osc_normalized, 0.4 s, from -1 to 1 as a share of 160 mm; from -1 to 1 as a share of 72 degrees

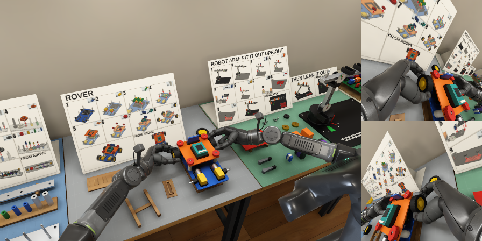R 622 -90 59, -5 96 -28, 99 0 -17, 48, tips 16 14 125, 24 77 126, 6 76 126, -10 43 56, -22 41 51. L 623 76 60, -5 -95 -31, -99 -1 17, 48, tips 16 -13 124, 23 -76 125, 7 -76 125, -10 -43 56, -22 -42 51. Base. Camera 25 292 758, 71 -29 -64, -37 -93 0

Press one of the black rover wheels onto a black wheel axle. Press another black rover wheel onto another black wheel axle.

[0.000, 0.000, 0.000, 0.000, 0.000, 0.000, -0.11, -0.019, -0.177, 0.028, 0.006, 0.096, 0.014, -0.001, 0.083, 0.018, 0.000, 0.000, 0.000, 0.000, 0.000, 0.000, -0.004, -0.005, -0.001, 0.000, 0.000, 0.000, -0.11, -0.012, 0.171, 0.025, 0.009, -0.092, 0.019, 0.000, -0.094, 0.019, 0.000, 0.000, 0.000, 0.000, 0.000, 0.000, 0.000, 0.000, 0.000]
